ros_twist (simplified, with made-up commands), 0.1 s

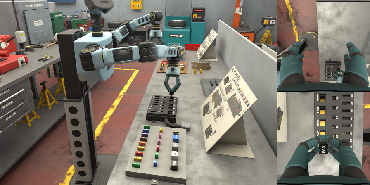R 484 -44 964, -5 -42 -90, -99 10 0, 0, tips 19 -4 130, 19 5 131, -19 16 130, -19 -18 130. L 381 310 1128, 0 0 -100, 99 -11 0, 112, tips 19 66 131, 19 -66 131, -19 -66 131, -19 66 131. Base. Camera 396 -1248 1473, -8 91 -40, 100 8 -1

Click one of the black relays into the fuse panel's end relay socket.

right_twist: {linear: {x: 0.006, y: 0.001, z: -0.039}, angular: {x: 0.00, y: 0.00, z: 0.00}}
right_gripper: {position: 0.000}
right_thumb: {thumb_x: 0.000, thumb_y: 0.000, thumb_z: 0.000}
right_index: {index_x: 0.000, index_y: 0.000, index_z: 0.000}
right_middle: {middle_x: 0.000, middle_y: 0.000, middle_z: 0.000}
right_ring: {ring_x: 0.000, ring_y: 0.000, ring_z: 0.000}
left_twist: {linear: {x: 0.000, y: 0.000, z: 0.000}, angular: {x: 0.00, y: 0.00, z: 0.00}}
left_gripper: {position: 0.112}
left_thumb: {thumb_x: 0.000, thumb_y: 0.000, thumb_z: 0.000}
left_index: {index_x: 0.000, index_y: 0.000, index_z: 0.000}
left_middle: {middle_x: 0.000, middle_y: 0.000, middle_z: 0.000}
left_ring: {ring_x: 0.000, ring_y: 0.000, ring_z: 0.000}
cmd_vel: {linear: {x: 0.000, y: 0.000}, angular: {z: 0.00}}
